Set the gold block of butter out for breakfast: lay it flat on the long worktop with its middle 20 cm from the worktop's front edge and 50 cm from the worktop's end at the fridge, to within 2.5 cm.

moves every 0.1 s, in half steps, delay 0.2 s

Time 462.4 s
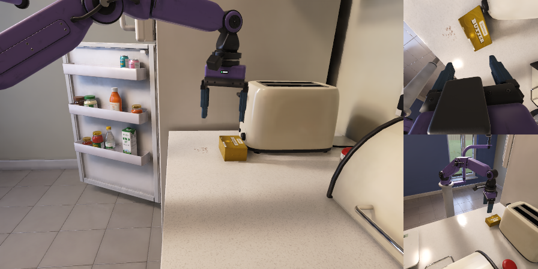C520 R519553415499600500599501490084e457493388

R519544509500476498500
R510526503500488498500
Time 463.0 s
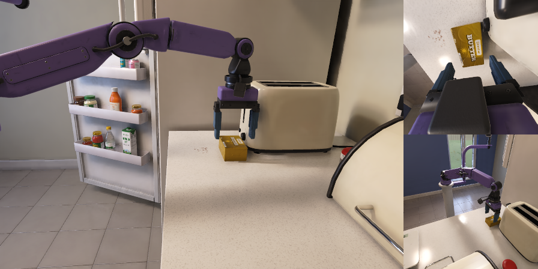C520 R524564417500600500600500510084e462503391

R502500500
R504510501
R506522501500498500500
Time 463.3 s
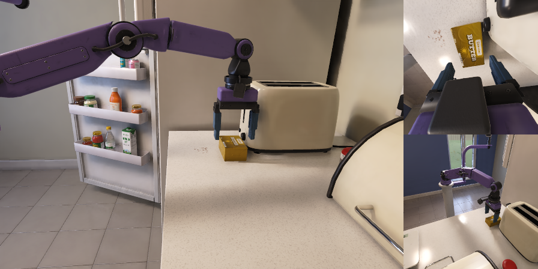C520 R524563417500600500600500510084e462503391

R504538501
R502550498e505526497
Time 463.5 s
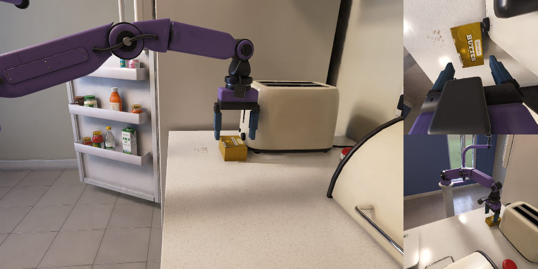C520 R525565417500600500600500510084e462505392

R500548498
R500534500500500500473
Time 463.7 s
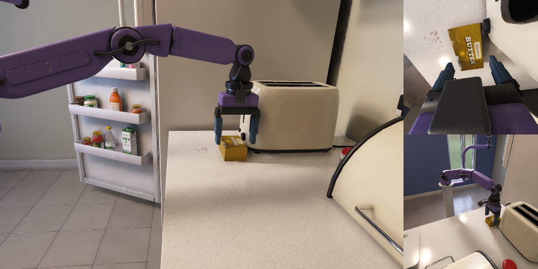C520 R525571417500600500599500510084e463508391

R500518502
R500508500
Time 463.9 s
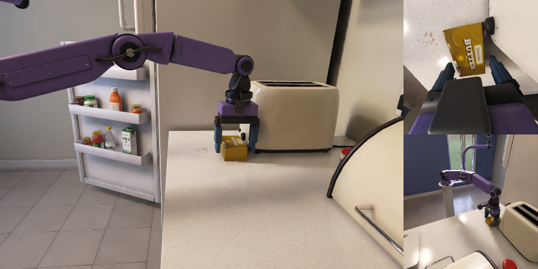C520 R525575417500600500599500510084e463510391

hold
hold
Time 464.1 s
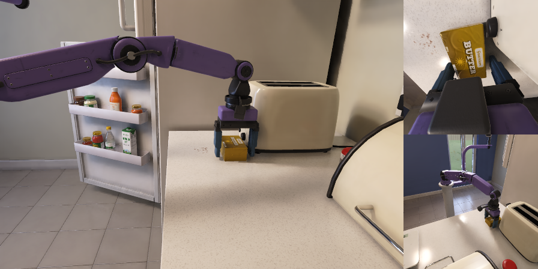C520 R525576417500600500599500510082e463510391

hold
hold
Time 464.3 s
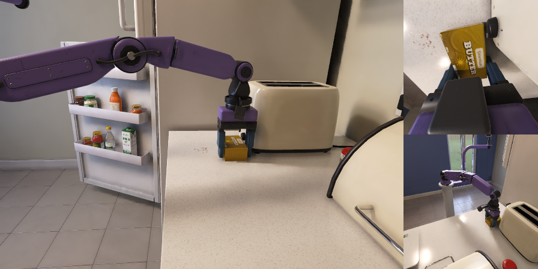C520 R525576417500600500599500510066e463510391

R500486498
R501470492
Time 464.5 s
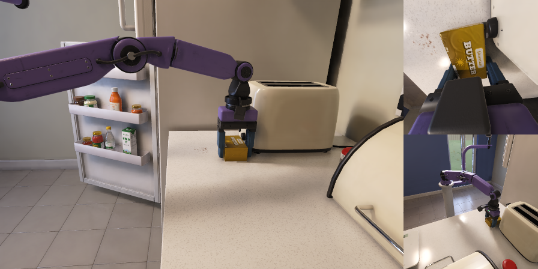C520 R525576417500600500599500510066e463510391

R504452476
R506444458
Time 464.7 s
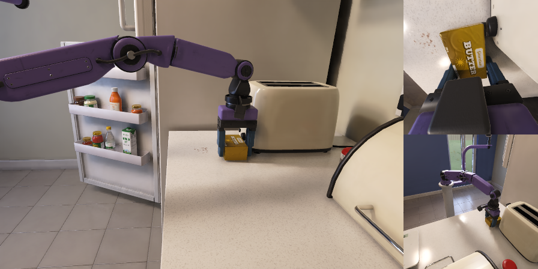C520 R525574416500600500599500511066e463509391

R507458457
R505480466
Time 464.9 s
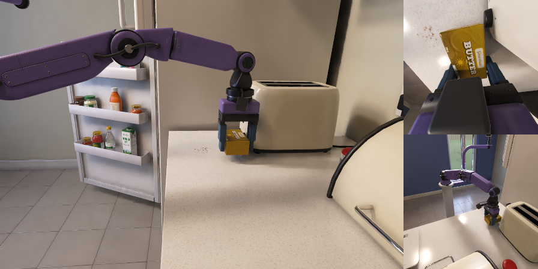C520 R526568412500600500599500510066e463505388

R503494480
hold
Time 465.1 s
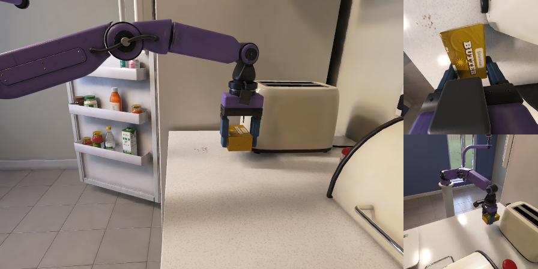C520 R526565407500600500599500510057e463503385

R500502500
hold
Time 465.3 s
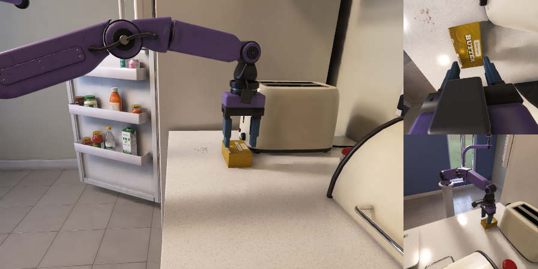C520 R526565407500600500599500510057e463503385

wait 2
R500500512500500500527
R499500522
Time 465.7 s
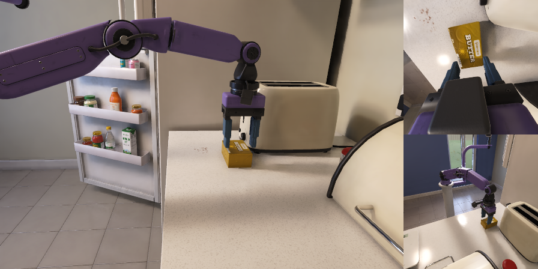C520 R527565407500600500599500510057e463503385

R497498530
R498496528
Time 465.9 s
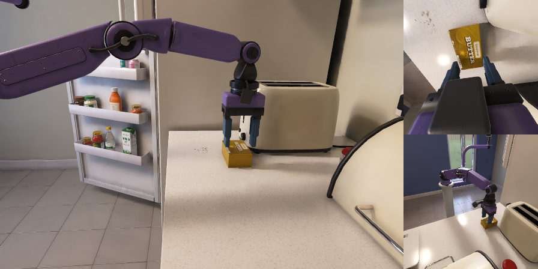C520 R526565410500600500599500511077e463504387

R499498522
R501500508
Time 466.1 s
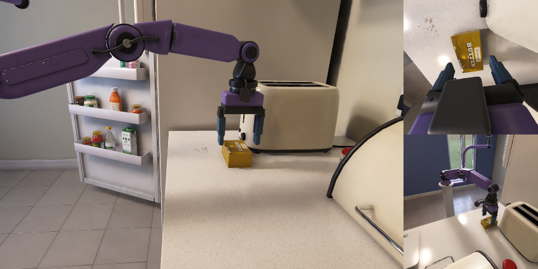C520 R526565413500600500599500511084e463505389

hold
hold
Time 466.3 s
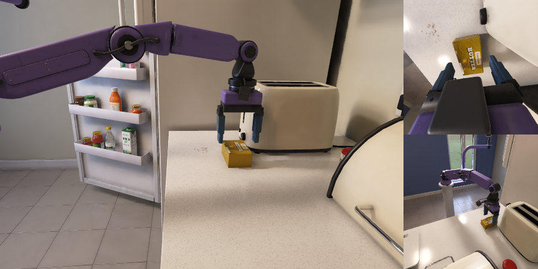C520 R526565414500600500599500510084e463505390

hold
R501500496
R501502492
